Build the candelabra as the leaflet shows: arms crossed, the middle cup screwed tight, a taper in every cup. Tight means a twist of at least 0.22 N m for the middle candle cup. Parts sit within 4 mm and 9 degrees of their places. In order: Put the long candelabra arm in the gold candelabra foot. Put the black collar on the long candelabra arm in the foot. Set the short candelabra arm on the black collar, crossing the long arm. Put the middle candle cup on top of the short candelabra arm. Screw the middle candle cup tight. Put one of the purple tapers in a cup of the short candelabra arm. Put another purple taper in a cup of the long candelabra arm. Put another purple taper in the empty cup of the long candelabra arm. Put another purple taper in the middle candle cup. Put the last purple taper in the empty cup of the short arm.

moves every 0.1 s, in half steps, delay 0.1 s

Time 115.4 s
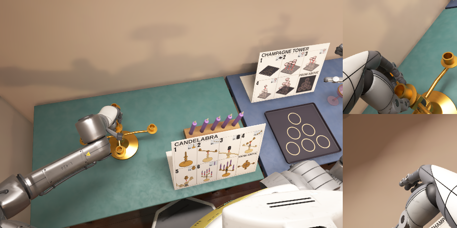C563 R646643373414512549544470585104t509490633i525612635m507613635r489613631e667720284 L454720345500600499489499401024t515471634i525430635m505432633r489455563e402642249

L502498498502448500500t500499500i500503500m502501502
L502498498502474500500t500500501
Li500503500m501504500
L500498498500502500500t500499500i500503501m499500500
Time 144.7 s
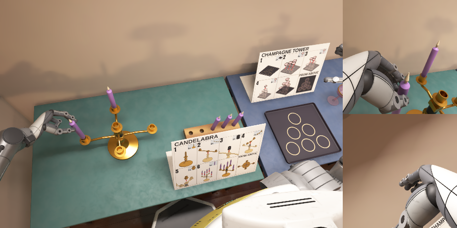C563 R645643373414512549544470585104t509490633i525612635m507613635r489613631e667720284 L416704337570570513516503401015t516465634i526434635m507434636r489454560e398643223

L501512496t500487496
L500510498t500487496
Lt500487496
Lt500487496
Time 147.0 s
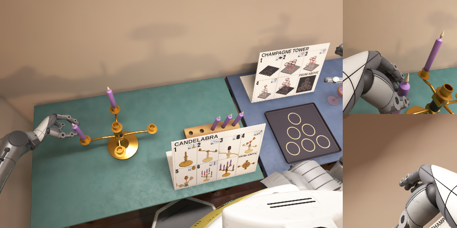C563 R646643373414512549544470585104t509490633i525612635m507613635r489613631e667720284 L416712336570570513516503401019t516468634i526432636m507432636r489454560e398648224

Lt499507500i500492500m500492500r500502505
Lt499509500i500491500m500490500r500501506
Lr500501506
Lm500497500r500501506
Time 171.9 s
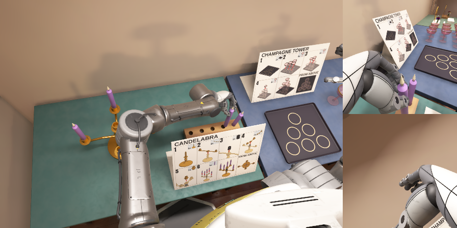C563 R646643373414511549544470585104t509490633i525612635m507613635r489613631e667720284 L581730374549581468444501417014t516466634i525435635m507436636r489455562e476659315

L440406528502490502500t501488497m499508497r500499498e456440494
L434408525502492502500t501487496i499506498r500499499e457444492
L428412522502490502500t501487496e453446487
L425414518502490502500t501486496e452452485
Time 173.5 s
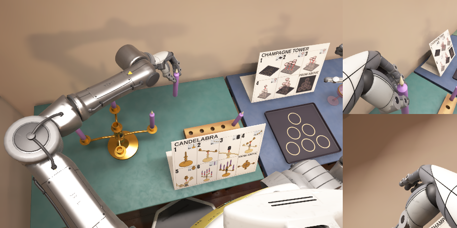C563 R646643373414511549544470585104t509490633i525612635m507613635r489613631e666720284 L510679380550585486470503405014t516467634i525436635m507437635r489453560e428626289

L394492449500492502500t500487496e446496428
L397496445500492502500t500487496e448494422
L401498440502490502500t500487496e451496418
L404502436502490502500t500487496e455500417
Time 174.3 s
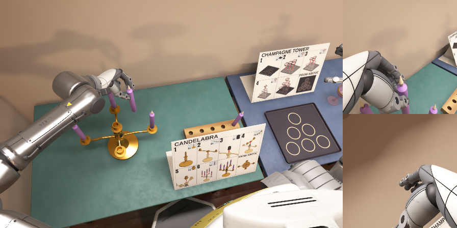C563 R646643373414511549544470585104t509490633i525612635m507613635r489613631e666720284 L466679356549587496485505401014t516466634i525436635m507437635r489453560e405624248

L437506434500492502500t500487496e484500427
L454506451t500487496e490500444
L478504473500498500500t500487497i499505499
Lt500487497
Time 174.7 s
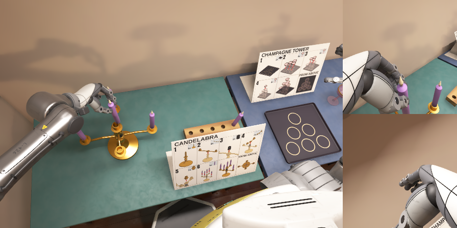C563 R646643373414511549544470585104t509490633i525612635m507613635r489613631e666720284 L454680345548588499490505401014t516467634i525436635m507437635r489453560e402624236

Lt500486497
Lt500486496
Lt500486496
Lt500486496
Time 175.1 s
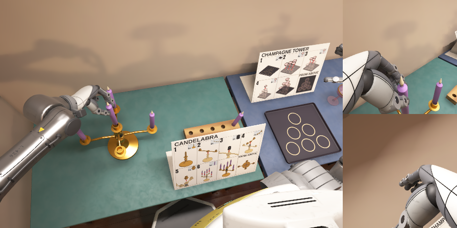C563 R646643373414512549544470585104t509490633i525612635m507613635r489613631e666720284 L453680344548588499490505401014t516466635i525436635m507437635r489453560e402624235

L498498498498500502500t500487496m499509496
L498500502496498501500t500487496
L499504504496498501500t500487496
L500506500t500487496
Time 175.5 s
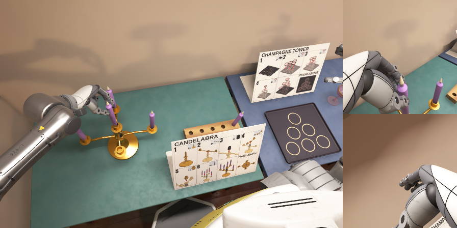C563 R646643373414512549544470585104t509490633i525612635m507613635r489613631e666720284 L453681345547588498491502400014t516466634i525436635m507437635r489453560e402623237

L500506498t500487496
L501506496t500487496
L501506496t500487496
L501508496t500487496
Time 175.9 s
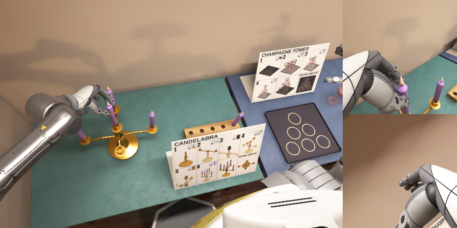C563 R646643373414512549544470585104t509490633i525612635m507613635r489613631e666720284 L453682345547588498491502400014t516467634i525436635m507437635r489453560e402624237

L501510496t500487496
L501512496t500487496
L498510498t500487496
L499508496t500487497
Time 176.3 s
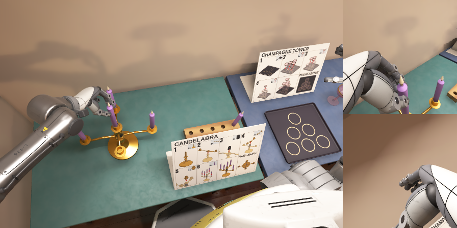C563 R646643373414512549544470585104t509490633i525612635m507613635r489613631e666720284 L453684345547588498491502400013t516466634i525436635m507437635r489453560e402625237

Lt500487497
Lt500487497
Lt500487496
L499502496t500487496
L499492496t500487496
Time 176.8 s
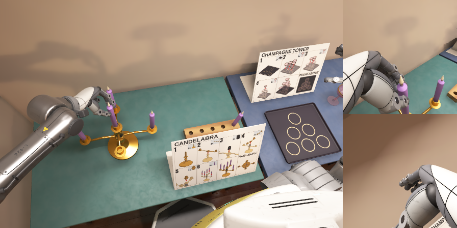C563 R646643373414511549544470585104t509490633i525612635m507613635r489613631e666720284 L453684345547588498491503400013t516466634i526436635m507437635r489453560e402625237

L499484496t499487497
L501478496t500487497
L501480496t500487496
Lt500487496
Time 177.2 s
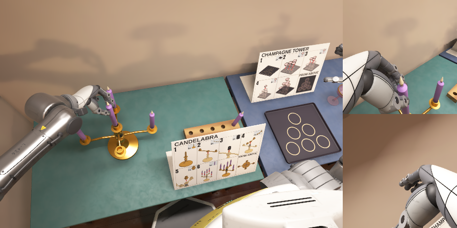C563 R646643373414512549544470585104t509490633i525612635m507613635r489613631e666720284 L453681345547588498491502400014t516467634i525436635m507437635r489453560e402624237

Lt500487496
Lt499487496
Lt499487496
Lt499487496
Lt499487496
L499498496502500500500t499487497
L499500496t499487497
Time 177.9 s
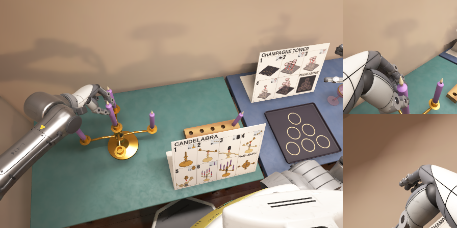C563 R646643373414512549544470585104t509490633i525612635m507613635r489613631e666720284 L453681345547588497491502400014t516467634i525436635m507437635r489453560e402624237

L499506496502500500500t499487497
L499508496t499487496
L498506498t499487496
L498504498t499487496
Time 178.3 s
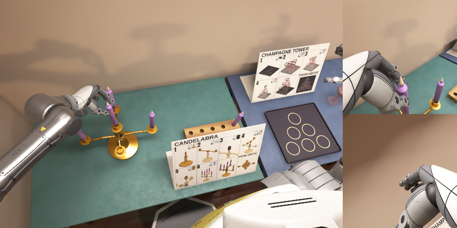C563 R646643373414512549544470585104t509490633i525612635m507613635r489613631e666720284 L453682345547588498491503401014t516467634i525436635m507437635r489453560e402624236

L501504496t499487496
L501504496t499487496
L499504496t499487496
L498506498t499487496
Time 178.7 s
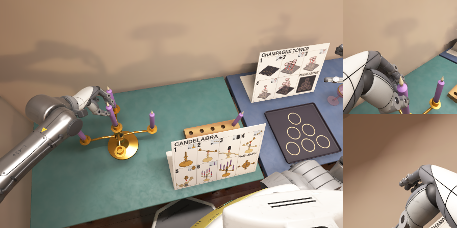C563 R646643373414512549544470585104t509490633i525612635m507613635r489613631e666720284 L453683345547588498491503400014t516467634i525436635m507437635r489453560e402625236

L500506498t499487496
L500506498t499487496
L501508496t499487497
Lt499487497
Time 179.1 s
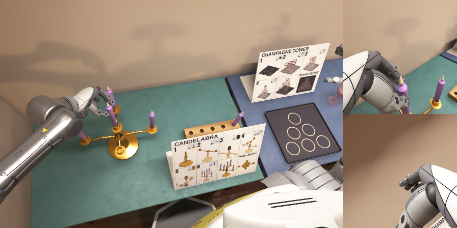C563 R646643373414511549544470585104t509490633i525612635m507613635r489613631e666720284 L453684345547588499491504401014t516466634i525436635m507437635r489453560e402625237

L499508496t499487497
Lt499487497
Lt499487496
Lt499487496
Lt499487496
L501500496t499488497
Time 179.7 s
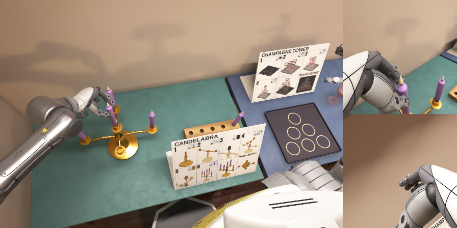C563 R646643373414511549544470585104t509490633i525612635m507613635r489613631e666720284 L453684345547588499491504401013t516466634i525436635m507437635r489453560e402626237

L501490496t499488497
L501482496t499487497
L501478496t499487496
L501484496t499487496
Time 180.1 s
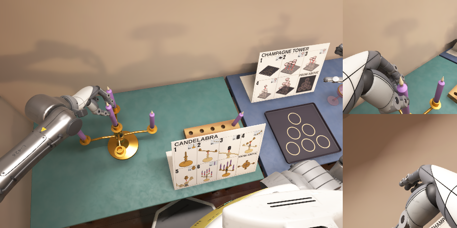C563 R645643373414512549544470585104t509490633i525612635m507613635r489613631e666720284 L453682345547588498491503400014t516467634i525436635m507437635r489453560e402625236

Lt499487496
Lt499487496
Lt499487496
Lt499487496
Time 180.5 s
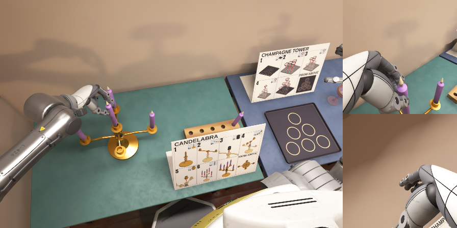C563 R646643373414512549544470585104t509490633i525612635m507613635r489613631e666720284 L453681345547588499491503400014t516467634i525436635m507437635r489453560e402624236

Lt499487497
Lt499487497
L499498496502500502500t499487497
L498502498t499487496
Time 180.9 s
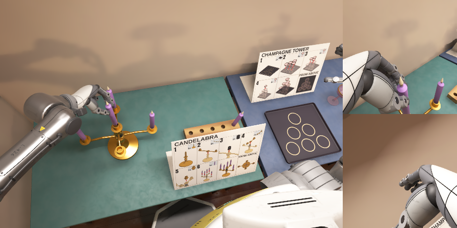C563 R646643373414512549544470585104t509490633i525612635m507613635r489613631e666720284 L453681345547589499491504401014t516467635i525436635m507437635r489453560e402624236

L498506498t499487496e501496504
L499508496t499487496
Lt499487496
L501502496t499487496
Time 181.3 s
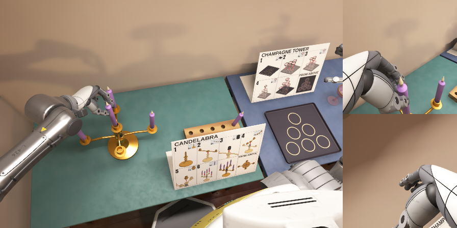C563 R646643373414512549544470585104t509490633i525612635m507613635r489613631e666720284 L453682345546589499490504401014t516467634i525436635m507437635r489453560e402624236

L500504498t499487496
L500506498t499487496
L498506498t499487496
L499506496t499487497
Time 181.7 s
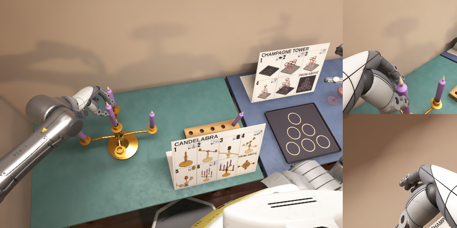C563 R646643373414512549544470585104t509490633i525612635m507613635r489613631e666720284 L453683345546589499491504401014t516467634i525436635m507437635r489453560e402624236

L501506496t499487497
L501506496t498487497
L501508496t498487496
L498510498t498487496
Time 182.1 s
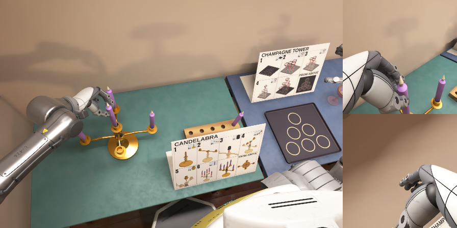C563 R646643373414511549544470585104t509490633i525612635m507613635r489613631e666720284 L453684345546589499491504401014t516467634i525436635m507437635r489453560e402625236

Lt498487496
Lt498488497
Lt498488497
Lt498488497
L501504496t498488497
L501494496t498488497
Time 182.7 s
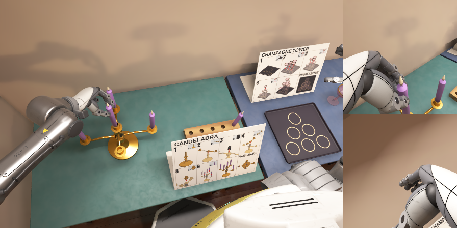C563 R646643373414511549544470585104t509490633i525612635m507613635r489613631e666720284 L453684345546589499491504401014t516467634i525436635m507438635r489453560e402625237

L499486496t498487497
L499480496t498487496
L501480496t498487496
Lt498487496
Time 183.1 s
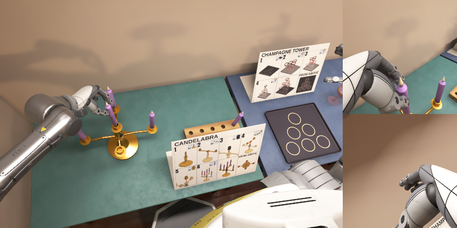C563 R646643373414512549544470585104t509490633i525612635m507613635r489613631e666720284 L453681345546589499491504401014t516467634i525437635m507437635r489453560e402624236

Lt498487496
Lt498487496
Lt498487496
Lt498487496
